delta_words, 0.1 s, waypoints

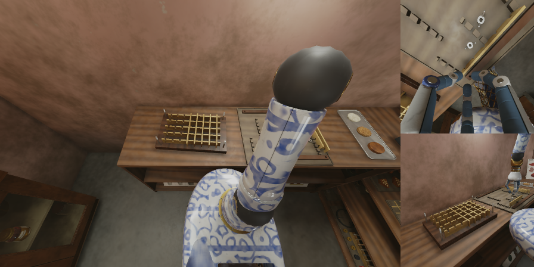R 351 613 343, -1 100 0, 15 1 -99, 21, tips 0 -18 146, 15 9 146, -16 10 147. Base. Head 0 57. Camera 728, 0 84 54, 100 0 0

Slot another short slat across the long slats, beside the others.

R right 26 down 7 near 4 cw 5 tipright 1 open 1t500500500i500500500m500500499 B500500500 E500500
